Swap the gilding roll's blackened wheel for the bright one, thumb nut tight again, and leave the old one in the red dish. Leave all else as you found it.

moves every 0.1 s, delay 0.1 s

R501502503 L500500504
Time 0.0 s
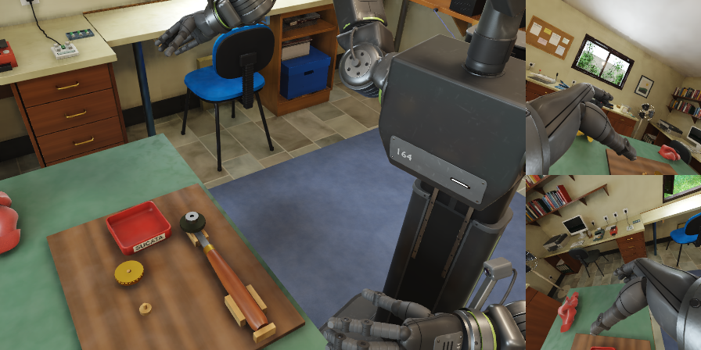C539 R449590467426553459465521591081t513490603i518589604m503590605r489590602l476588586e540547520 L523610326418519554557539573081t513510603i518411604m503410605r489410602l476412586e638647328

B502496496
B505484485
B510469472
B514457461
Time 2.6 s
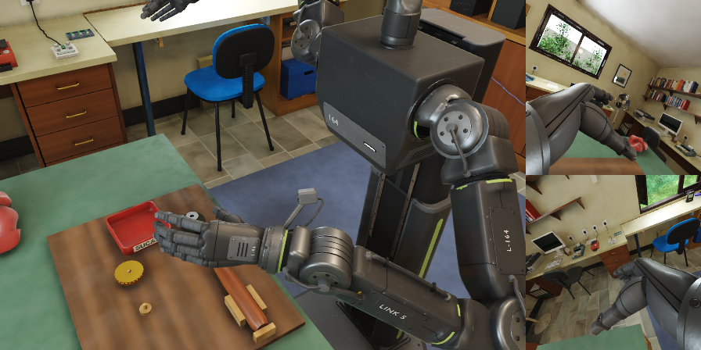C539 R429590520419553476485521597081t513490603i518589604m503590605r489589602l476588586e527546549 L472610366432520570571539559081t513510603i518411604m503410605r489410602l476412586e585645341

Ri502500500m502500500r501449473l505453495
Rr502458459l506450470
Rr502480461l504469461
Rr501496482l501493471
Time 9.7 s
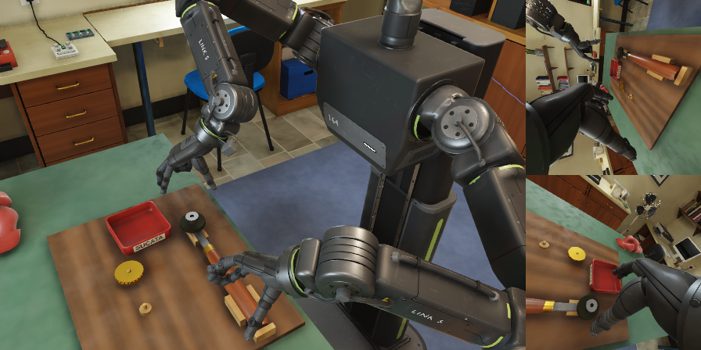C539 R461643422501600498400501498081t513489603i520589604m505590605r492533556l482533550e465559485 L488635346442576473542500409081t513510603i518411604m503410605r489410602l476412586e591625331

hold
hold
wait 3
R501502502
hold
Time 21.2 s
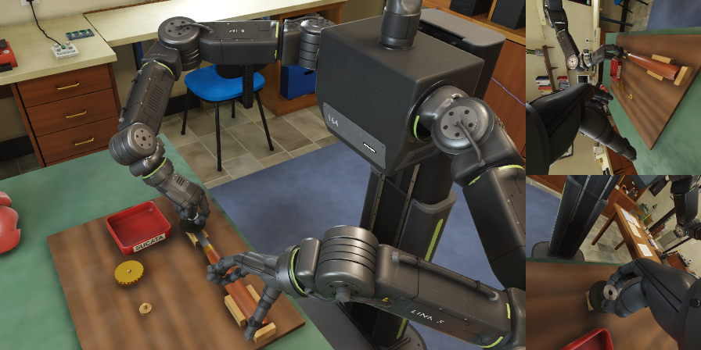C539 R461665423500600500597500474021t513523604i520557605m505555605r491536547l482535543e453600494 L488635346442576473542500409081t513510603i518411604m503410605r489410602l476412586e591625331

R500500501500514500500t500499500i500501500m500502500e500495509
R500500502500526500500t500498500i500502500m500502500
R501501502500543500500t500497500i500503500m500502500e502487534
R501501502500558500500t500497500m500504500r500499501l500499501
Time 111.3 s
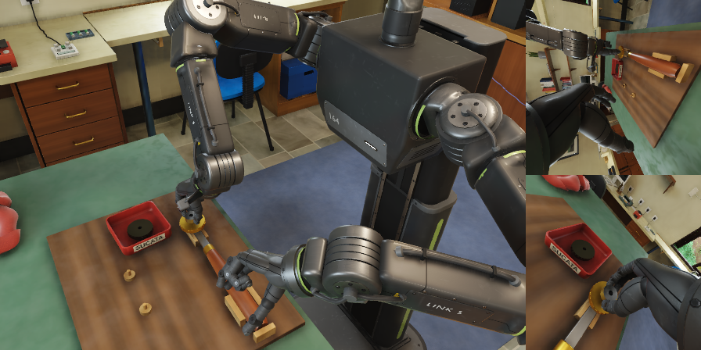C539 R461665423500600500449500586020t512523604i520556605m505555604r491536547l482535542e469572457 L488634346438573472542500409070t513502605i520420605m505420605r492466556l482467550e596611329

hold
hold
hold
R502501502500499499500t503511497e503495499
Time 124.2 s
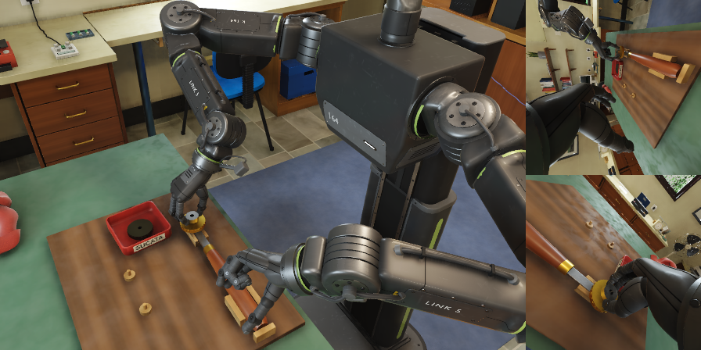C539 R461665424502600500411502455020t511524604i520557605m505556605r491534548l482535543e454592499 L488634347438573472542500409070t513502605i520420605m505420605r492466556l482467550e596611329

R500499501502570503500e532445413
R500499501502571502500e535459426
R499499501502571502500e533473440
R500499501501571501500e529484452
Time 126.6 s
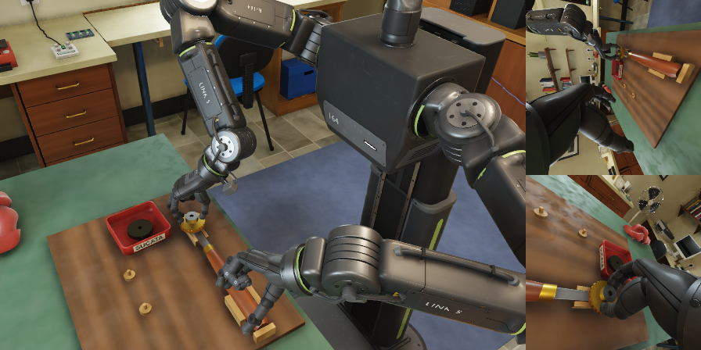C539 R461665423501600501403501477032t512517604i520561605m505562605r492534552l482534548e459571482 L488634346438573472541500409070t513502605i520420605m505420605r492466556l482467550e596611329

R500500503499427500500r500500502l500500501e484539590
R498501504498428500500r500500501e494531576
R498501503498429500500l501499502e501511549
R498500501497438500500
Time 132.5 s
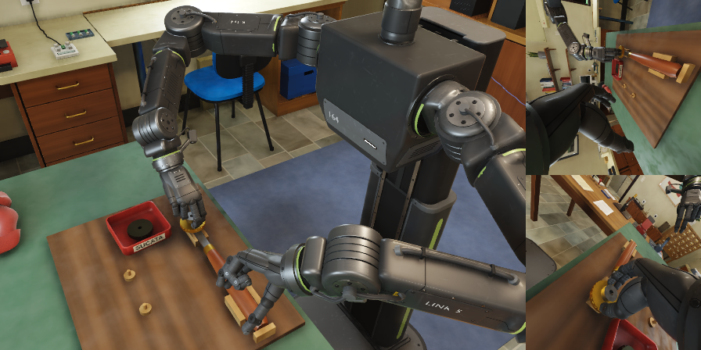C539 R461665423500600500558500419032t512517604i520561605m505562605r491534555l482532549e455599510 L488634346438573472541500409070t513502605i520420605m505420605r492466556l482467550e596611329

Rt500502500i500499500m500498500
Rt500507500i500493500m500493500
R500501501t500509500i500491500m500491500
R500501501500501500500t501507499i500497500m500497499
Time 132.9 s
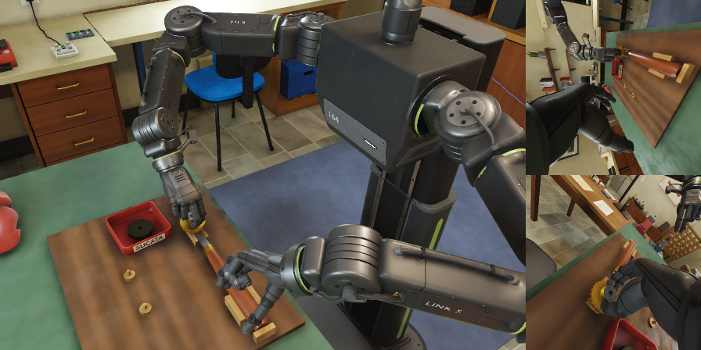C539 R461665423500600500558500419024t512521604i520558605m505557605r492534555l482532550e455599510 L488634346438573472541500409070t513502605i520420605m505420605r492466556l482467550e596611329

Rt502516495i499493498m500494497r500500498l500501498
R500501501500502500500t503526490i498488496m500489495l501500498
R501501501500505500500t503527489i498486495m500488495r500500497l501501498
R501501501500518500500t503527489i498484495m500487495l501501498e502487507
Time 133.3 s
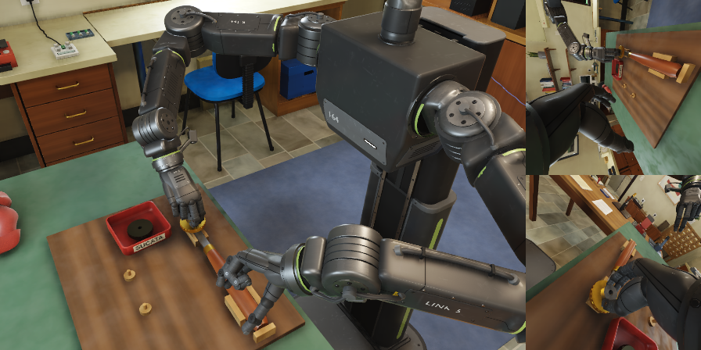C539 R461665423500600500556500417019t513524604i520557605m505555605r492534553l482533548e455599511 L488634346438573472541500409070t513502605i520420605m505420605r492466556l482467550e596611329

R501501501501536501500t503527489r500500498
R501501502501547500500r500500498l500500498e504468509
R502501502500551500500r500500498l500500498e503486512 Le499497499
R503501502499551499500e503510513
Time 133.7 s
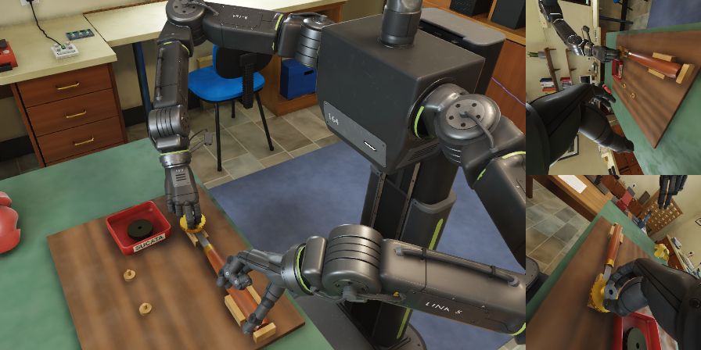C539 R461665423499600502515502401018t510525604i521556605m505555605r492534551l482534545e456592513 L488634346438573472541500409070t513502605i520420605m505420605r492466556l482467550e596612329

R502501501499555500500t506527489m499487495r500500498l500500498 Le498497500
R501501501498560501500
R500500500498560501500t509526489r500501498l500501499
R501500500497556501500e496519478
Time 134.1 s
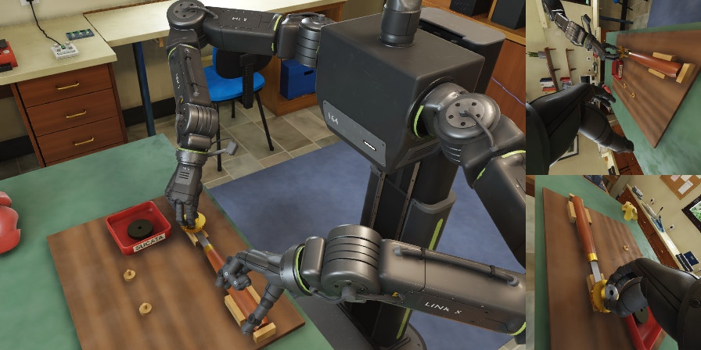C539 R461665423501600502454502411018t508525604i521556605m505555605r492534549l482534544e456599514 L488634346438573472541500409070t513502605i520420605m505420605r492466556l482467550e596611329

R500500500498548501500
R500500500499540501500t512526489i496485495m500486494r500501499l500501499e495500470
R501500501500531501500e496491470
R501500501501524501500t515526489e496486473
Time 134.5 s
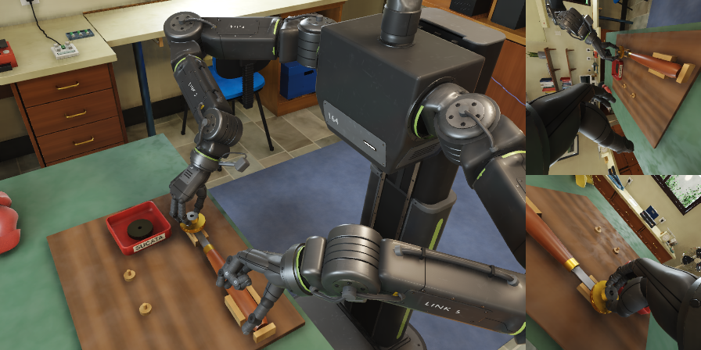C539 R461665423501600499421500439017t506526603i521554605m506555605r492535548l482535543e454602508 L488634346438573472541500409070t513502605i520420605m505420605r492466556l482467550e596612329

R501500502501516501500
Rt517527488
hold
hold
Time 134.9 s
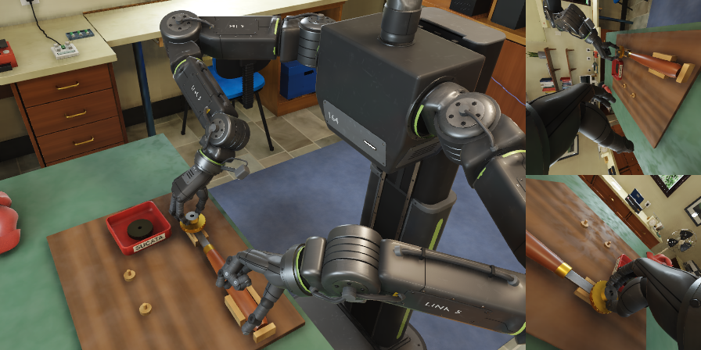C539 R461665423500600500412500453017t506526603i520554605m506555605r492536547l482535542e454599502 L488634346438573472541500409070t513502605i520420605m505420605r492466556l482467550e596611329

Rt518527488
hold
Rt519528487i497485494m498485493
Rt514522492i498489496m498489495
Rt505507499i499496499m500496499e500492497
Rt500499500i499500500m501501500
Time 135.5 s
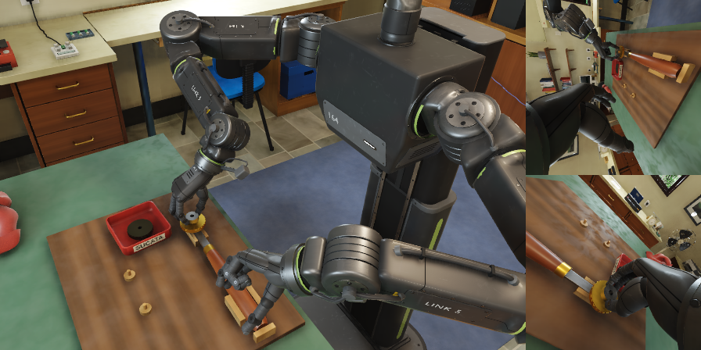C539 R461665423500600500412500453017t507525603i521555605m505555605r492536547l482535542e454599502 L488634346438573472541500409070t513502605i520420605m505420605r492466556l482467550e596611329

Rt500499500i499501500m501502500
Rt501498500i500502500m501502500
Rt501498500i500502500m501502500
Rt502493500i500505500m500505500r500500501l500499501
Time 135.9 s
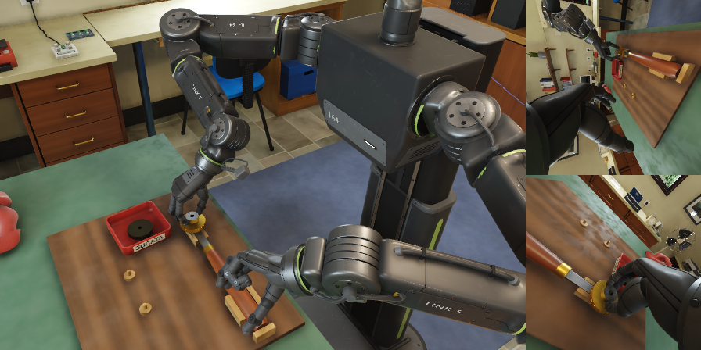C539 R461665423500600500412500453022t506523604i521557605m506558605r492536547l482535542e453597501 L488634346438573472541500409070t513502605i520420605m505420605r492466556l482467550e596611329

Rt504489501i500511500m499510500r500498503
Rt504485501i500514500m499514500r500499505l500498504
Rt504486500i499513500m499514500r500499503l500499503
Rm500508500r500500502l501499505
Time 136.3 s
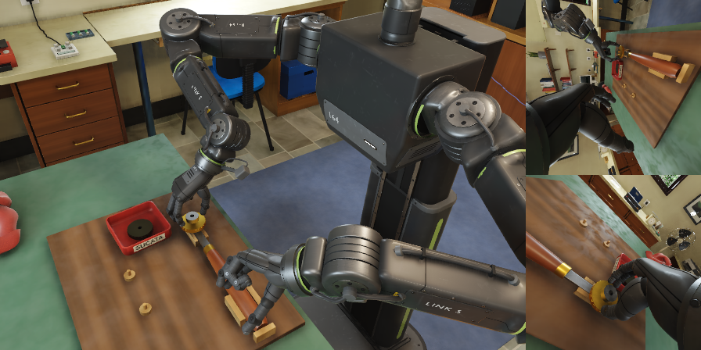C539 R461665423500600500411500454043t510512605i521568606m506568605r492534550l482534544e453597501 L488634346438573472541500409070t513502605i520420605m505420605r492466556l482467550e596611329

Rm500503500r500500502
Rt501498500l501500503
Rr500500502
Rr500500502l500500501
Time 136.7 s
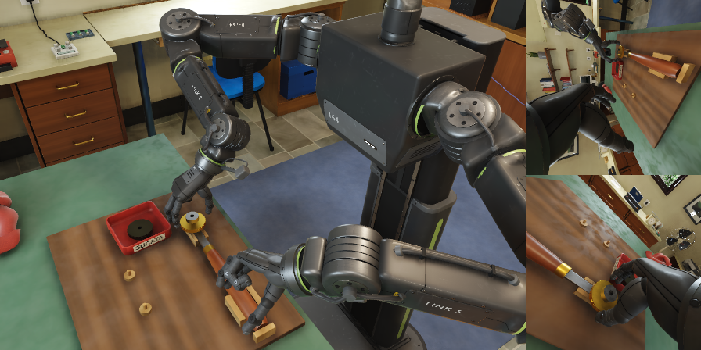C539 R461665423500600500411500454060t512503604i520576606m506576605r492534554l482533549e453597501 L488634346438573472541500409070t513502605i520420605m505420605r492466556l482467550e596611329

Re500491498
R500499501e501487495
R500488501e502474495
R499477502e504461497
R494470506502497503500e506454503
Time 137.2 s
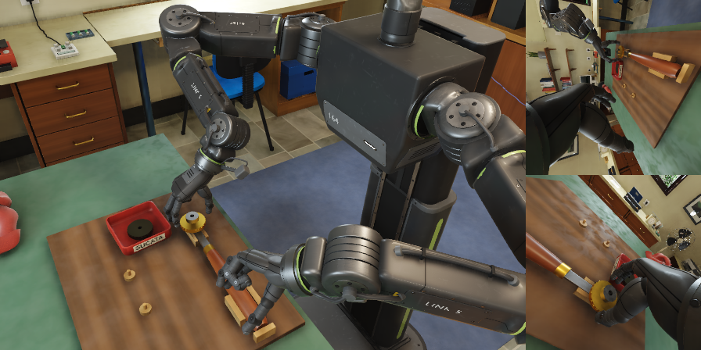C539 R461664423500600500411500454060t512503604i520576606m506576605r492534555l482533550e454594500 L488634346438573472541500409070t513502605i520420605m505420605r492466556l482467550e596612329

R488470512505494506500e507460511
R480476520509490509500e508469518
R474482526512487512500e508477524
R470487529513485514500e507486529
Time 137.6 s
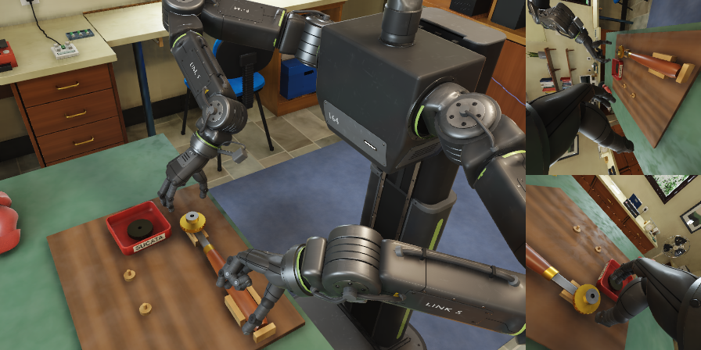C539 R457654428493600506415497447060t512503604i520576606m506576605r492534555l482533550e456580504 L488634346438573472541500409070t513502605i520420605m505420605r492466556l482467550e596612329

R469489530514485515500e506492532
R469490531514484515500e508494532
R469490531514484515500e509493532
R469490531514484515500e510497534
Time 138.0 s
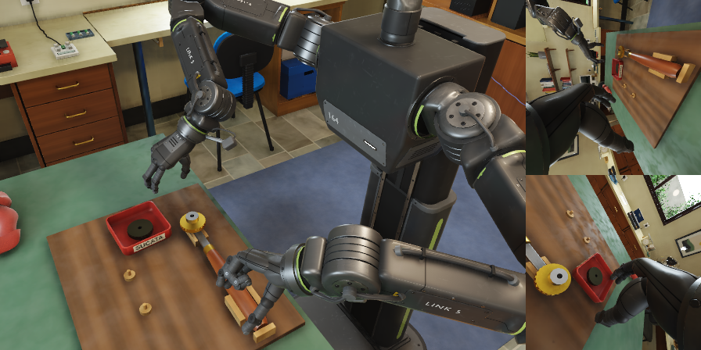C539 R446650438475595518427494432060t512503604i520576606m506576605r492534555l482533550e459578515 L488634346438573472541500409070t513502605i520420605m505420605r492466556l482467550e596612329

R469490531513485515500e510506537
R469491531513485515500e511515541
R468490532513485515500e513521542
R469491531513485515500e514525541
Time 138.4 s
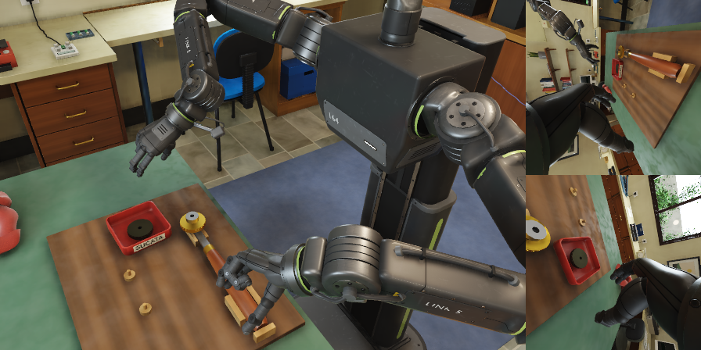C539 R436646447459587526439494421060t512503604i520576606m506576605r492534555l482533550e461580524 L488634346438573472541500409070t513502605i520420605m505420605r492466556l482467550e596612329

R472491529513486514500e515525539
R477494524511489512500e513520531
R483496518508492509500e510514520
R490498511
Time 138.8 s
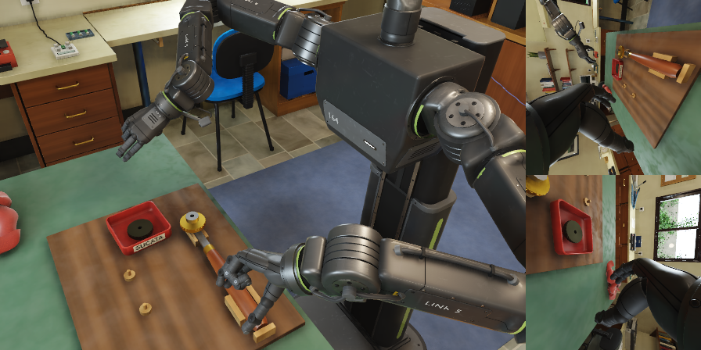C539 R426643457441575530454499411060t512503604i520576606m506576605r492534555l482533550e467589538 L488634347438573472541500409070t513502605i520420605m505420605r492466556l482467550e596612329

R496499506502498503500
hold
hold
hold
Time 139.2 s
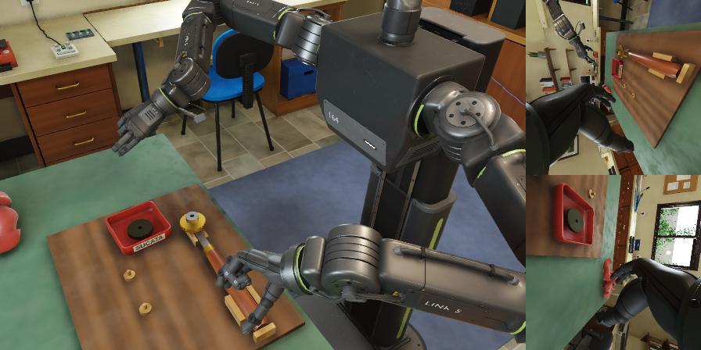C539 R424642459437572530457500410060t512503604i520576606m506576605r492534555l482533550e468590539 L488634346438573472541500409070t513502605i520420605m505420605r492466556l482467550e596611329

R501501500
hold
hold
hold
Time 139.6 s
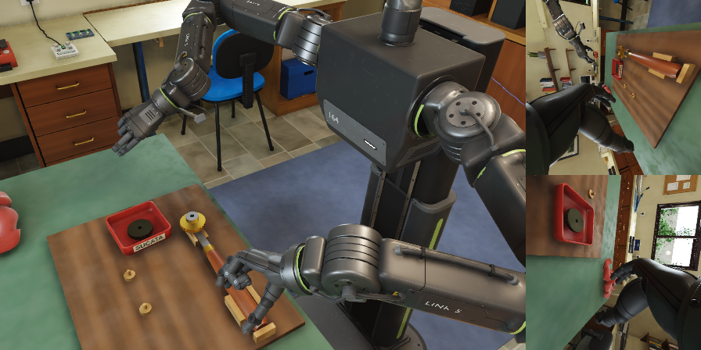C539 R424642459437572530457500410060t512503604i520576606m506576605r492534555l482533550e468590539 L488634346438573472541500409070t513502605i520420605m505420605r492466556l482467550e596611329

hold
hold
hold
hold
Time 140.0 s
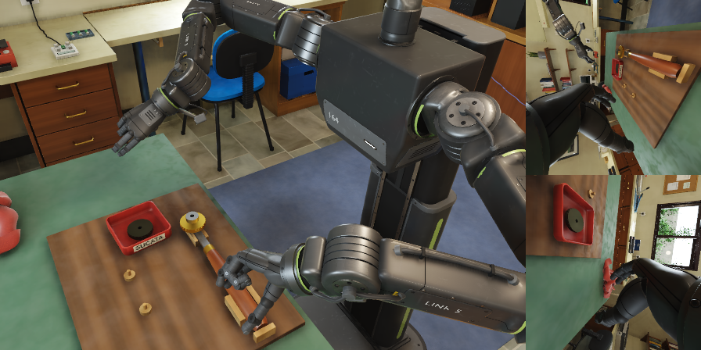C539 R424642459437572530457500410060t512503604i520576606m506576605r492534555l482533550e468590539 L488634346438573472541500409070t513502605i520420605m505420605r492466556l482467550e596611329

done
